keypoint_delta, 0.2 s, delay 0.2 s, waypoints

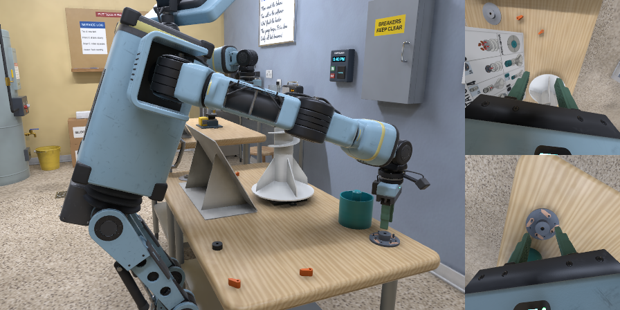R 439 432 953, 0 100 0, -56 0 -83, 48. L 61 170 1523, 0 100 0, 98 0 20, 51. Base. Camera 494, 0 24 97, 100 1 0

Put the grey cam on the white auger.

R501500499 L480560530490500481510500519 B500501500
